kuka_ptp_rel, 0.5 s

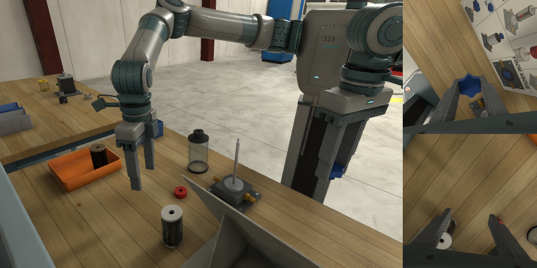R joints 104 44 -125 73 -72 70 98, 704 -425 151, 0 0 -100, -97 -25 0, 78. L joints 107 13 -106 87 -73 79 122, 626 -4 260, 0 0 -100, 79 -62 0, 40. Torso joints 705. Base. Camera 1091 -75 536, -80 -38 -46, -44 90 2

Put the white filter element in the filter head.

R: PTP_REL {A1 -2.51, A2 -9.87, A3 -0.57, A4 -4.63, A5 3.08, A6 -1.98, A7 32.14}
L: PTP_REL {A1 0.05, A2 -0.11, A3 0.00, A4 0.02, A5 0.01, A6 0.02, A7 0.12}
L: GRIP(30.6)
